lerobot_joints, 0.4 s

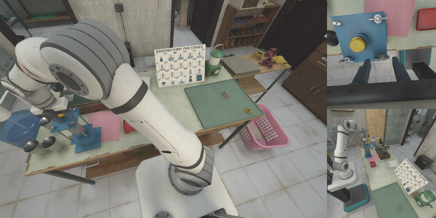R joints -53 30 90 0 60 55, 407 455 302, 0 0 -100, -4 -100 0, 45. Torso joints 580. Base. Camera -6 129 801, 56 -17 -81, -30 -96 0
{"j1.pos": -52.7, "j2.pos": 30.0, "j3.pos": 89.9, "j4.pos": -0.1, "j5.pos": 60.1, "j6.pos": 55.0, "grip.pos": 41, "t1.pos": 580.0, "forward.pos": 0.0, "left.pos": 0.0, "turn_left.pos": 0.0}

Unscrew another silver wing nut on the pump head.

{"j1.pos": -52.7, "j2.pos": 31.3, "j3.pos": 91.1, "j4.pos": -0.1, "j5.pos": 57.6, "j6.pos": 55.0, "grip.pos": 40, "t1.pos": 580.0, "forward.pos": 0.1, "left.pos": 0.0, "turn_left.pos": 0.0}
